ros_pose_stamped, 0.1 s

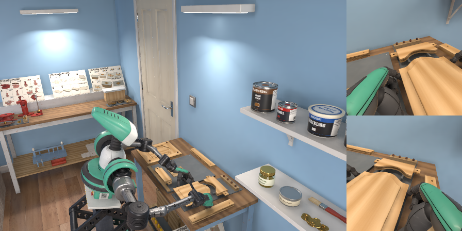R 513 -328 19, -3 50 -87, 100 7 1, 62, tips 16 -8 123, 15 94 127, 6 43 75, -10 40 66, -21 39 60. L 502 -146 19, 4 -49 -87, -100 -8 0, 67, tips 16 10 123, 15 -100 125, 6 -44 74, -10 -40 66, -22 -39 59. Base. Camera -81 -1442 1089, 33 86 -38, 93 -37 -2
right_pose: {position: {x: 0.5132, y: -0.3280, z: 0.0191}, orientation: {x: -0.659, y: -0.707, z: -0.178, w: 0.186}}
right_gripper: {position: 0.0618}
right_thumb: {thumb_x: 0.0163, thumb_y: -0.0080, thumb_z: 0.1230}
right_index: {index_x: 0.0154, index_y: 0.0944, index_z: 0.1266}
right_middle: {middle_x: 0.0060, middle_y: 0.0432, middle_z: 0.0746}
right_ring: {ring_x: -0.0103, ring_y: 0.0399, ring_z: 0.0659}
right_little: {little_x: -0.0213, little_y: 0.0391, little_z: 0.0596}
left_pose: {position: {x: 0.5016, y: -0.1455, z: 0.0191}, orientation: {x: 0.710, y: -0.656, z: 0.187, w: 0.174}}
left_gripper: {position: 0.0669}
left_thumb: {thumb_x: 0.0165, thumb_y: 0.0102, thumb_z: 0.1227}
left_index: {index_x: 0.0148, index_y: -0.0995, index_z: 0.1249}
left_middle: {middle_x: 0.0059, middle_y: -0.0439, middle_z: 0.0741}
left_ring: {ring_x: -0.0099, ring_y: -0.0404, ring_z: 0.0664}
left_little: {little_x: -0.0217, little_y: -0.0393, little_z: 0.0594}
base: {forward: 0.0000, left: 0.0000, turn_left: 0.000}

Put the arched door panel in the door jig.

right_pose: {position: {x: 0.5128, y: -0.3250, z: 0.0207}, orientation: {x: -0.657, y: -0.708, z: -0.177, w: 0.188}}
right_gripper: {position: 0.0616}
right_thumb: {thumb_x: 0.0188, thumb_y: -0.0081, thumb_z: 0.1232}
right_index: {index_x: 0.0174, index_y: 0.0934, index_z: 0.1266}
right_middle: {middle_x: 0.0060, middle_y: 0.0432, middle_z: 0.0745}
right_ring: {ring_x: -0.0104, ring_y: 0.0400, ring_z: 0.0658}
right_little: {little_x: -0.0212, little_y: 0.0387, little_z: 0.0594}
left_pose: {position: {x: 0.5016, y: -0.1476, z: 0.0207}, orientation: {x: 0.709, y: -0.657, z: 0.187, w: 0.174}}
left_gripper: {position: 0.0622}
left_thumb: {thumb_x: 0.0215, thumb_y: 0.0082, thumb_z: 0.1237}
left_index: {index_x: 0.0168, index_y: -0.0945, index_z: 0.1269}
left_middle: {middle_x: 0.0059, middle_y: -0.0439, middle_z: 0.0740}
left_ring: {ring_x: -0.0099, ring_y: -0.0405, ring_z: 0.0664}
left_little: {little_x: -0.0215, little_y: -0.0394, little_z: 0.0593}
